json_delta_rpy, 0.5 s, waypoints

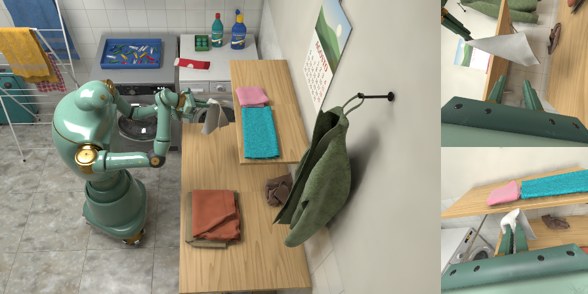R 647 -26 1289, 91 16 -37, 17 -99 0, 7. L 561 117 1067, 87 -44 20, 24 3 -97, 36. Base. Camera 609 -1165 2450, 6 60 -80, 100 -6 3

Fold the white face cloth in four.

{"right": {"position": {"x": -5.1, "y": 0.0, "z": 22.4}}, "left": {"position": {"x": 3.4, "y": -12.0, "z": -3.3}, "rotation": {"roll": -19.8, "pitch": 3.5, "yaw": -2.6}, "grip": 0.36}, "base": {"forward": -0.2, "left": 0.1, "turn_left": 0.0}}
